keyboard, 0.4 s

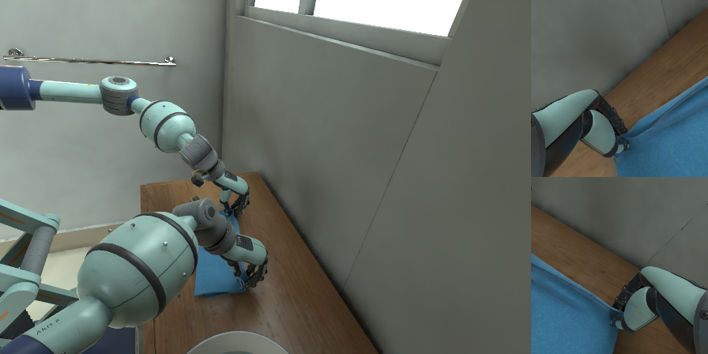R 13 512 394, 0 100 0, 98 0 22, 4, tips 15 35 125, 22 54 126, 4 54 126, -12 47 122. L -33 515 609, 0 100 1, -97 0 -23, 6, tips 16 -33 125, 21 -55 126, 4 -54 125, -12 -48 122. Camera 548, 6 53 84, 99 -11 0

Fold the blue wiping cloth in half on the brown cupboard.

R> d3 r39 w1 x4 L> d3 r39 x6
